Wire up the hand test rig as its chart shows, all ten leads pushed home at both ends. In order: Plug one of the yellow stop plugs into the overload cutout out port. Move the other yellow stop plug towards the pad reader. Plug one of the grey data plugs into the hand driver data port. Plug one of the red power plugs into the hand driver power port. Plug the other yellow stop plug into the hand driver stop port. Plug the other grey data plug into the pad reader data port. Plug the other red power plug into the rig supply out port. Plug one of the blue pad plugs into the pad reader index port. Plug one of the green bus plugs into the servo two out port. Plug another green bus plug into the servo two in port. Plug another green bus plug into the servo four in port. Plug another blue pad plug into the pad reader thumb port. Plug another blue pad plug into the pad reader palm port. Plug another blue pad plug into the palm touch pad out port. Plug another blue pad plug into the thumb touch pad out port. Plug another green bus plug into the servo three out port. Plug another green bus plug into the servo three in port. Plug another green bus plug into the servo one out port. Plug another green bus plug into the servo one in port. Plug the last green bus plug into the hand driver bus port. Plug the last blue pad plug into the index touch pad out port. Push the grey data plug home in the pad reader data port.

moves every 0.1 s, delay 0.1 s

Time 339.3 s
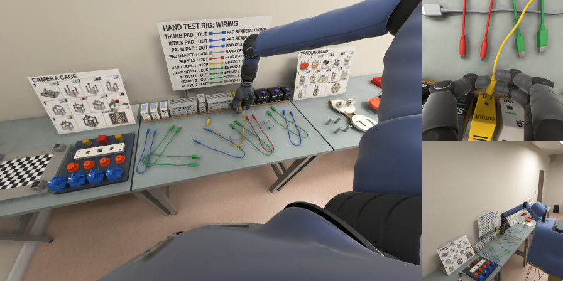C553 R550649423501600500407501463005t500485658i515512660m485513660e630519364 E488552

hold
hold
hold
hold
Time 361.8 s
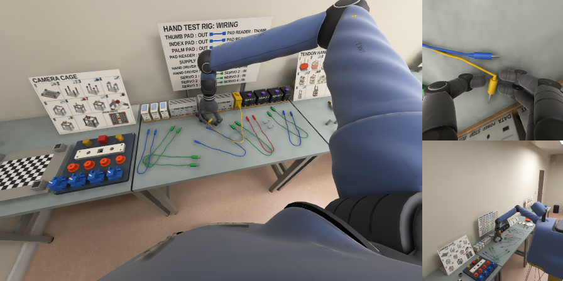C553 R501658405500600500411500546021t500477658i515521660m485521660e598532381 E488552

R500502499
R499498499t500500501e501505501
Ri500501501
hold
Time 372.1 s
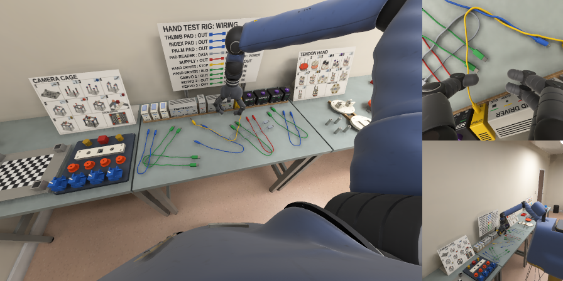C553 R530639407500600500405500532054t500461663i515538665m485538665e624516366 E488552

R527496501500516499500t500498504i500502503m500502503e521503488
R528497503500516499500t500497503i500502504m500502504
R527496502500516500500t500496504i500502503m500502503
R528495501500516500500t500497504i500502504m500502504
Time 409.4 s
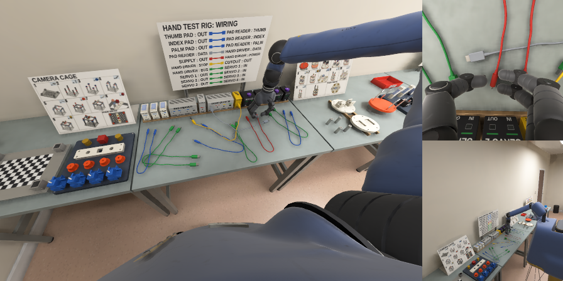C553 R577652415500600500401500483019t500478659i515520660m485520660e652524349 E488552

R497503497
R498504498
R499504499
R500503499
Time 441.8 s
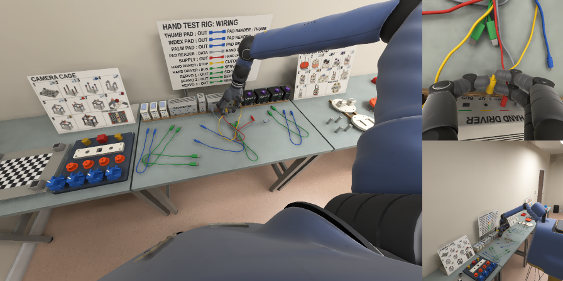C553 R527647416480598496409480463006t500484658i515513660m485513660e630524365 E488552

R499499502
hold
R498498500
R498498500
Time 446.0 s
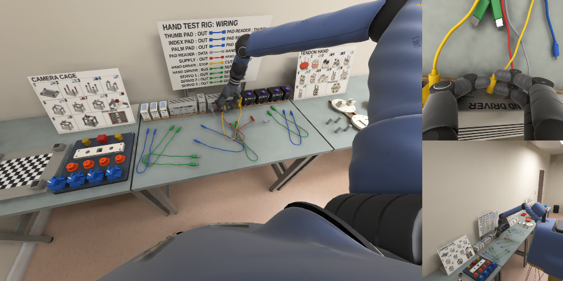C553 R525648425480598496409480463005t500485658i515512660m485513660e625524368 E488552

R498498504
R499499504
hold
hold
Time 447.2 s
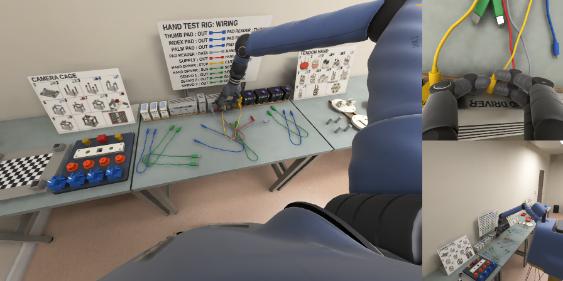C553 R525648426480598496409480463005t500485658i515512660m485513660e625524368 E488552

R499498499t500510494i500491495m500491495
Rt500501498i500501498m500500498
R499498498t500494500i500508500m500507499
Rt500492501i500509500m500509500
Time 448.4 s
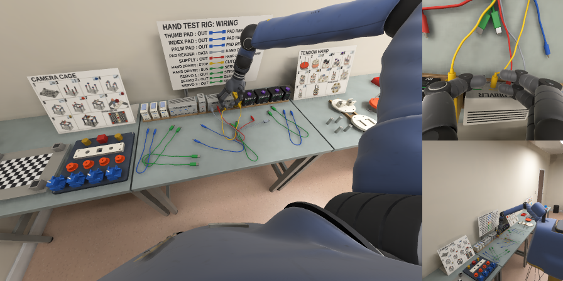C553 R531638423481598498406481471022t500477659i515522660m485522660e631520363 E488552

hold
hold
R499499499
hold
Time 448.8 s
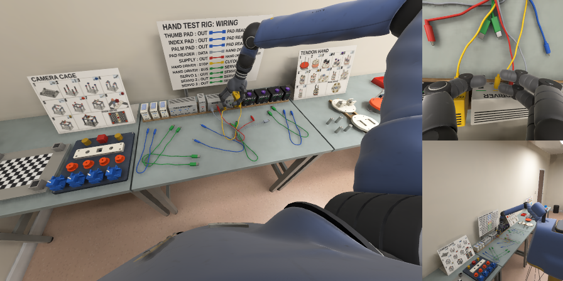C553 R532638422481598497406481473022t500477659i515522660m485522660e632520363 E488552

hold
R500498499
R500498499
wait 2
R510497495500507499500
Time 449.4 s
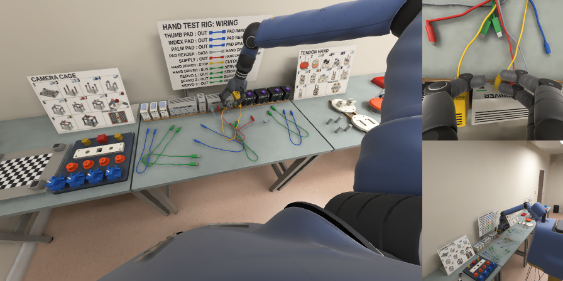C553 R532638422481598497406481473022t500477659i515522660m485522660e632520362 E488552

R520495491499514498500
R524494489499516498500
R524495490499516498500
R523495490498516498500e517501488
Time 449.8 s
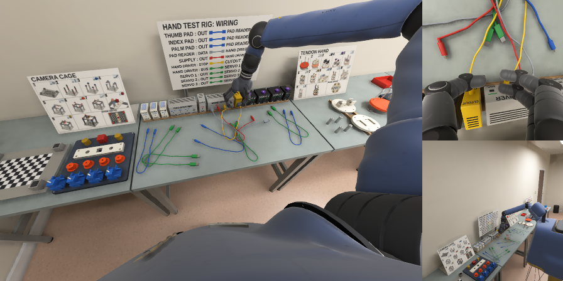C553 R539637420483598499402483489022t500477659i515522660m485522660e639521358 E488552

R523495489498515498500
R523495490499515497500
R522496490499516497500
R522496490498516498500
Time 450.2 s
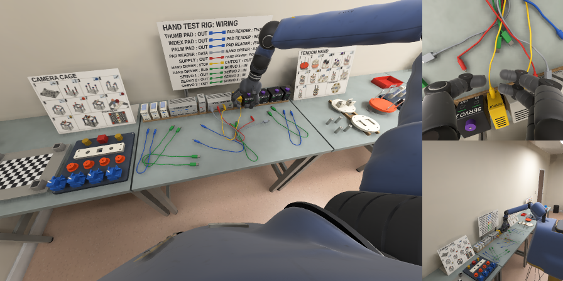C553 R550636416485599501402485513022t500477659i515522660m485522660e647522352 E488552

R522497491498515498500
R522499491499515497500e512502489
R520502491499516497500
R519504492498516498500
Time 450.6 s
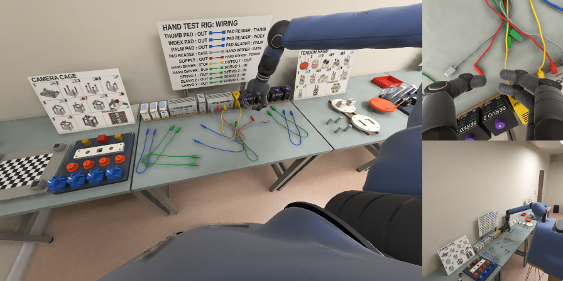C553 R560635412489599502408489537022t500477659i515522660m485522660e653523347 E488552

R518507493498516498500
R518507493499516497500
R518506494499515497500
R517506494499515498500e507504494
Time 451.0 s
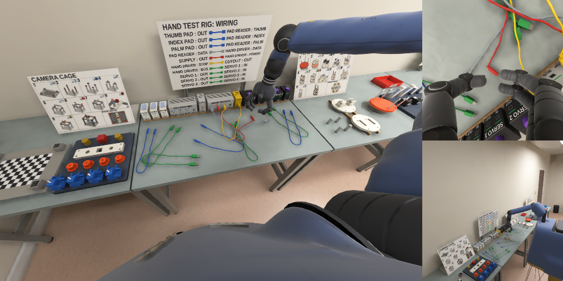C553 R569638409493600503420493559022t500477659i515522660m485522660e658525343 E488552

R517507494499516498500
R517506494499516498500
R517507494498515498500
R517506494499515497500
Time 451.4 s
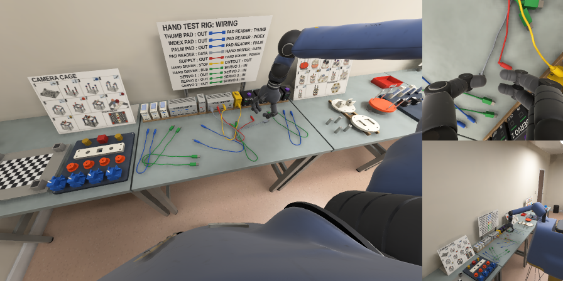C553 R577642407496600502436496577022t500477659i515522660m485522660e662528340 E488552

R517507493499515497500
R513510494499512498500
R508513496499507499500
R503512498500503499500e500504501
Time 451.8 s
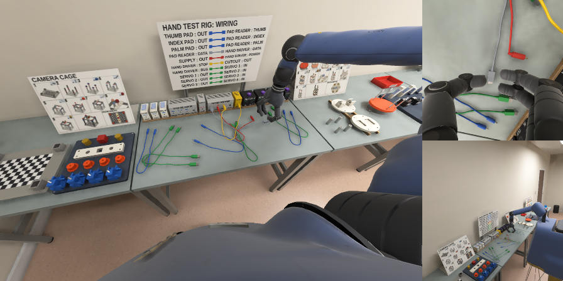C553 R584646405499600501454499589022t500477659i515522660m485522660e664531338 E488552

R500508499
R499503499
hold
hold
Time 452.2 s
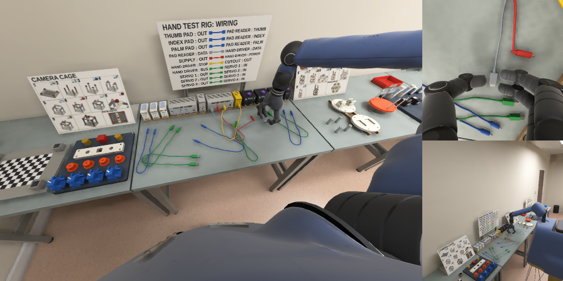C553 R585650405500600500456500590022t500477659i515522660m485522660e664532338 E488552

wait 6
R498500499
R497502499
R497503499
R497503499
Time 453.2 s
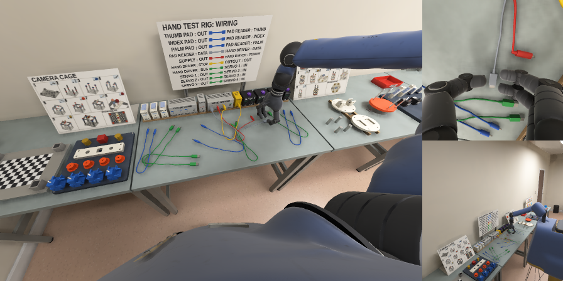C553 R585651405500600500456500590022t500477659i515522660m485522660e663532339 E488552

R497504498
R498504498
R499503499
R499503499
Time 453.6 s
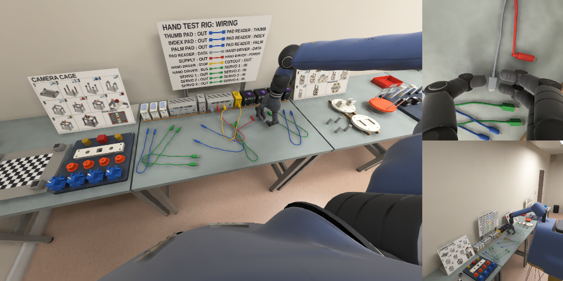C553 R584654405500600500456500590022t500477659i515522660m485522660e663533340 E488552

R499503499
R499502499
R499502499
R500502499
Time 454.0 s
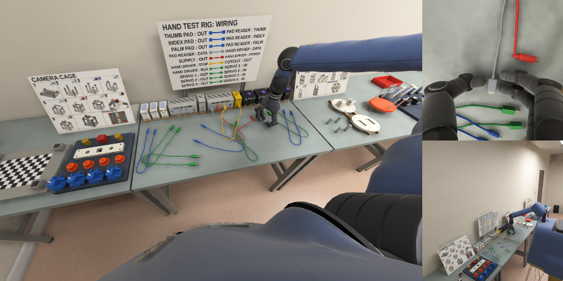C553 R584655405500600500456500590022t500477659i515522660m485522660e663534340 E488552

R500501500
R499498499t500499500
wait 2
R500499499
hold
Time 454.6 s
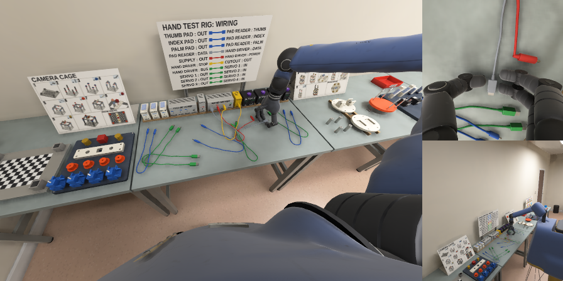C553 R584656405500600500456500590023t500476658i515522660m485522660e663534340 E488552

hold
Rt500503500i500497500m500497500
Rt500505500i500495500m500495500
hold
Rt500504500i500495500m500495500
R499500499t500503500i500495500m500495500
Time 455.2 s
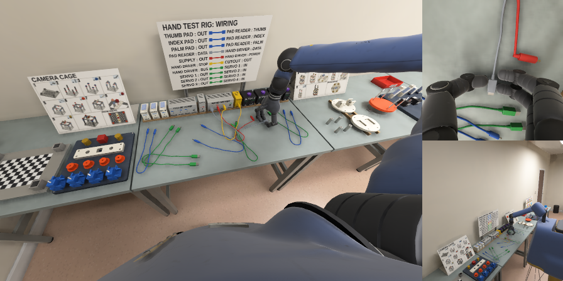C553 R584656405500600500456500590015t500480658i515518660m485518660e663534340 E488552

Rt500498500i500495500m500501500
R500499499i500495500m500501500
Ri500495500
Ri500495500
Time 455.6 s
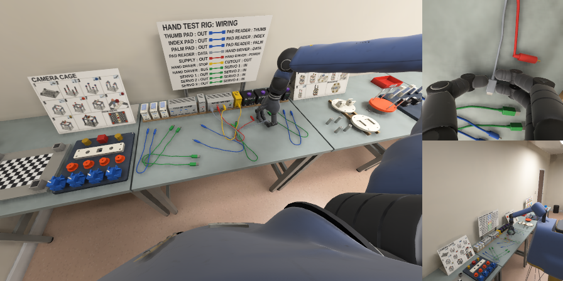C553 R584656405500600500456500590012t500480658i515513660m485517660e663534340 E488552

Ri500495500
Rt500503500i500500499m500499500
Rt500505499i500499499m500497499
Rt500507498i500498498m500495498
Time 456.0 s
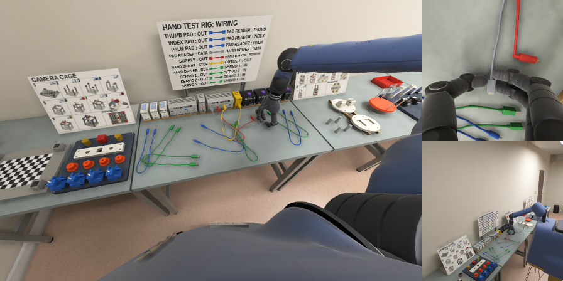C553 R584656405500600500456500590011t500479658i515509660m485517660e663534340 E488552

hold
R499498499i500496498
R499495499
R499490499
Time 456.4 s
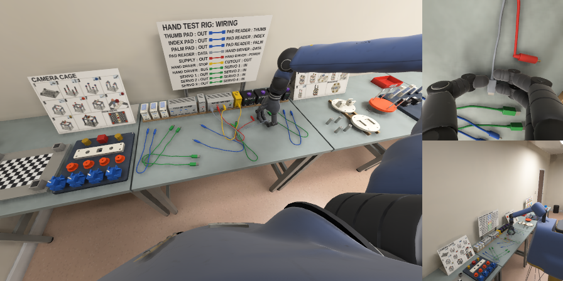C553 R584656405500600500456500590009t500482658i515510660m485516660e663534340 E488552

R499485499
R498480498
R497477498499499500500
R493476497499497500500
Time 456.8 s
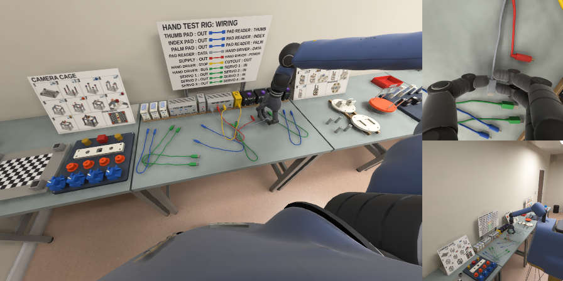C553 R584651405500600501456499590008t500482658i515509660m485516660e663533339 E488552

R488477496500495500500e496490501
R482479492500493500500
R477481490499492500500
R475482489499491500500e489489510
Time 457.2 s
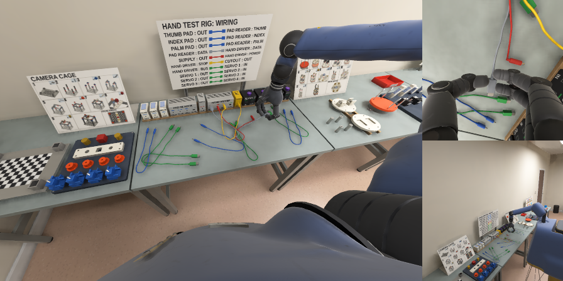C553 R579640403500600500450500586008t500482658i515509660m485516660e662527339 E488552

R474484489499490500500e486479509
R474484489499489500500e485477509
R475484490499489500500
R474486492500490501500
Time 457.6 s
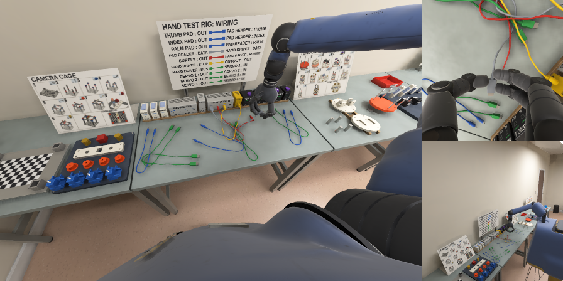C553 R568634398500600499437501578008t500482658i515509660m485516660e656520343 E488552

R473490494500490501500e485491511
R472492497499490500500
R470493498499490500500
R469495498499490500500
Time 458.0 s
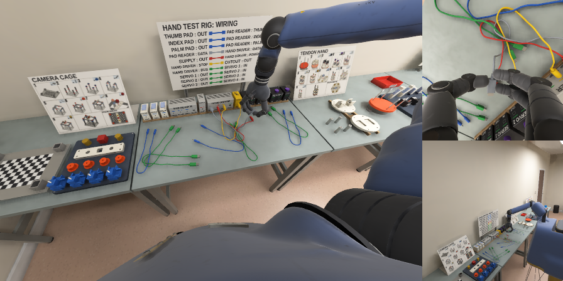C553 R556630396500600499426501567008t500482658i515509660m485516660e648515349 E488552

R469495499500490501500e478494515
R469495499500490501500
R469495498500490500500
R469496498500489500500
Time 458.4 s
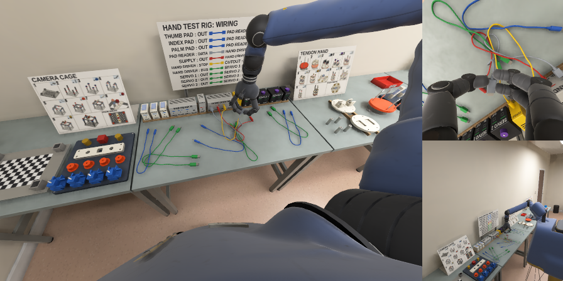C553 R543629396500600498416501554008t500482658i515509660m485516660e638512356 E488552

R469496499500489501500e477495513
R469498500499490501500
R470500502499490501500
R470503503500490501500
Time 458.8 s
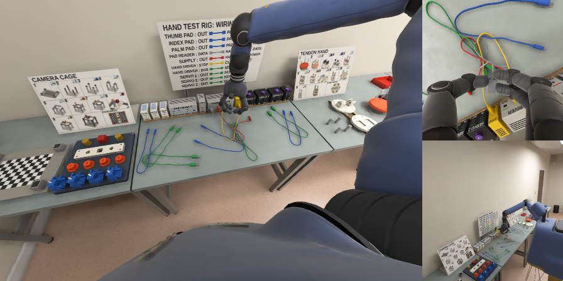C553 R530628396500600497408501540008t500482658i515509660m485516660e626509363 E488552

R470504504500490500500e473500513
R469505503500490500500
R469505503500490501500
R471505503500490501500
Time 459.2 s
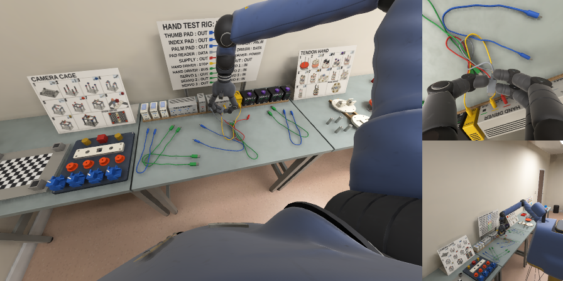C553 R517629398500600496403501525008t500482658i515509660m485516660e613508369 E488552

R471505503500490501500e472501512
R470505503500490500500
R470506503501490500500
R471508502500490501500
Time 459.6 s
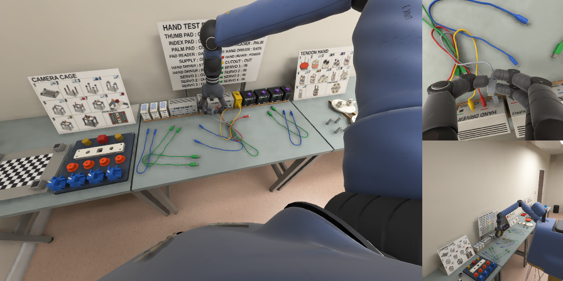C553 R504633400501600496400501510008t500482658i515509660m485516660e600508374 E488552

R471507501500490501500
R472509501500490500500e471505508
R471512502500489500500
R472513502500490501500
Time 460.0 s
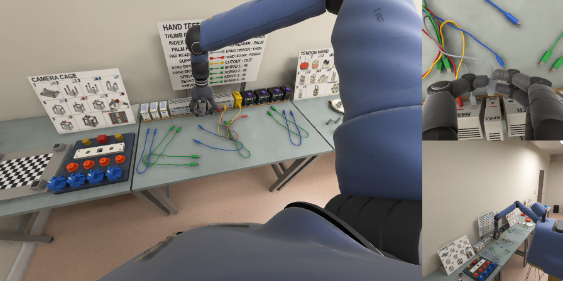C553 R492637401501600495400501494008t500482658i515509660m485516660e587510378 E488552

R474513503501491501500e477517509
R481513507501493501500
R488513513500496500500
R493509516
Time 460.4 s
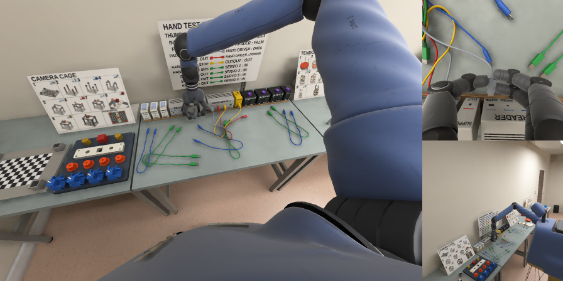C553 R481643403501600495402500480008t500482658i515509660m485516660e577515381 E488552

R495504514
R497500510
R498498506
R499498503
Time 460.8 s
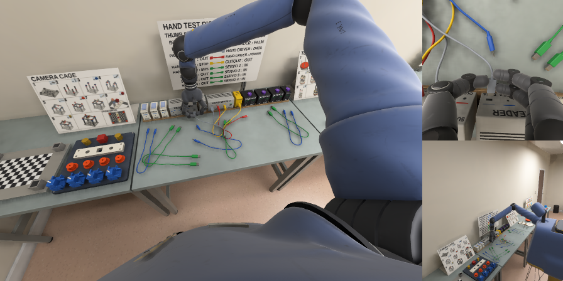C553 R479646409502600495402500479008t500482658i515509660m485516660e573517382 E488552

R499498501501500500500
hold
hold
hold
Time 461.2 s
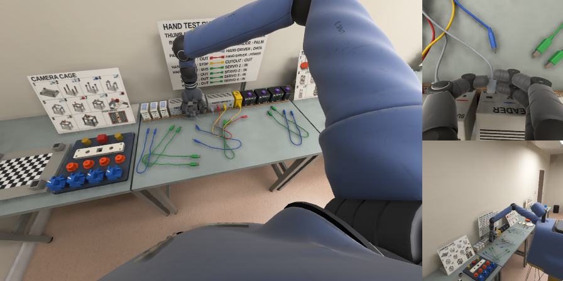C553 R479646411501600496402501479008t500482658i515509660m485516660e573517382 E488552

hold
R500498500498499502500
R500498501496499504500
R501499502494499505500
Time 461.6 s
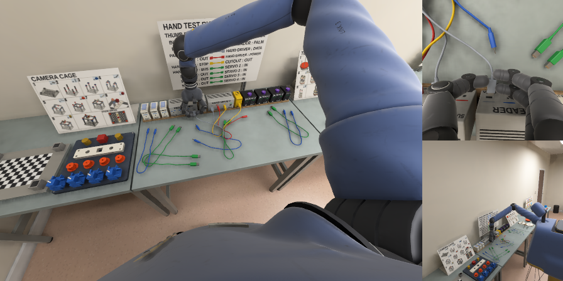C553 R479646411500600494402499478008t500482658i515509660m485516660e574518382 E488552

R501499502494498505500
R501499501496498504500
R500499500
R499499500
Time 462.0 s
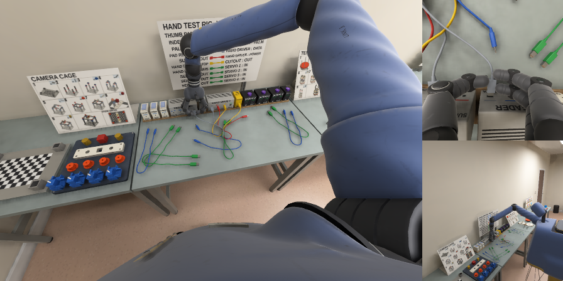C553 R479646412494599487403491476008t500482658i515509660m485516660e578521382 E488552

hold
R499499500
R500499500
R500498500
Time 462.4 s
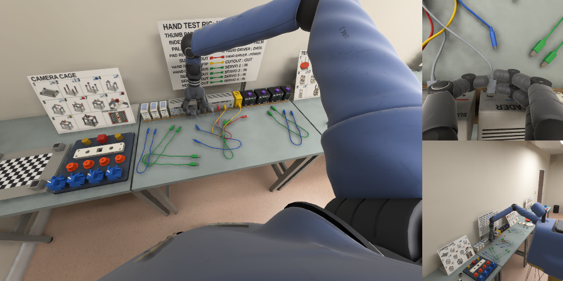C553 R479646412493599486403490476008t500482658i515509660m485516660e578521383 E488552

R499498500
hold
R499499500
R499499501
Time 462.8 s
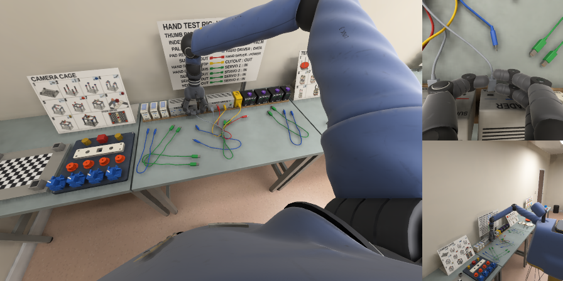C553 R479646413493599486403490476008t500482658i515509660m485515660e578521383 E488552

R499498502
R499498502
R499499503
R499499503
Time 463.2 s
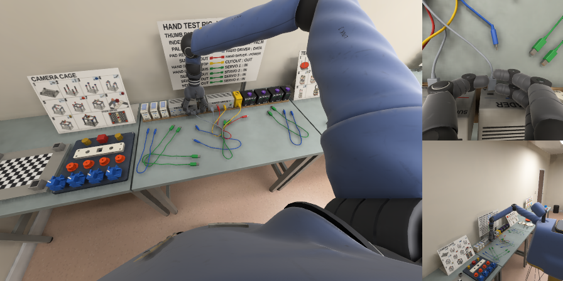C553 R479646413493599486403490476008t500482658i515509660m485515660e578521383 E488552

R499499503
R499499503
hold
R500499499
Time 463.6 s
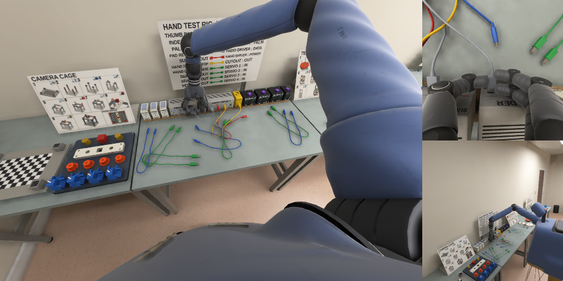C553 R479646414493599486403490476008t500482658i515510660m485515660e577521383 E488552

hold
hold
hold
hold
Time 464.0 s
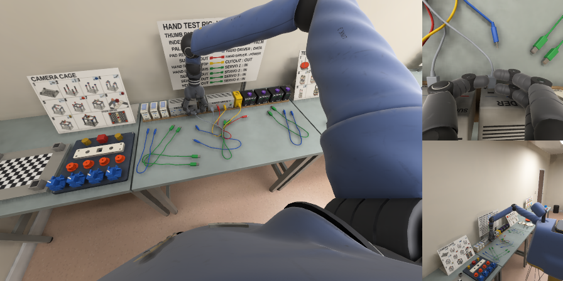C553 R479646414493599486403490476008t500482658i515510660m485515660e578521383 E488552

R499498499
Ri500496498m500497499
R499498498
R500497496
R500498496
R500498496
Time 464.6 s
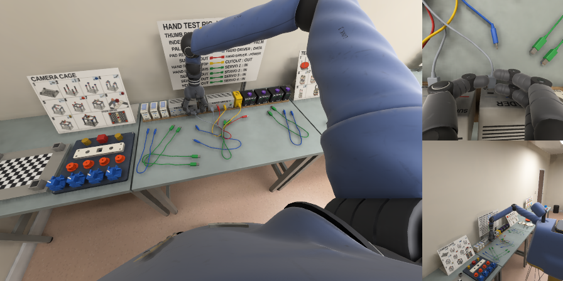C553 R479646413493599486403490477008t500482658i515510660m485515660e578521383 E488552

R500498496503501502500
R500498497506502504500
R501498497508502504500
R500497498508501504500
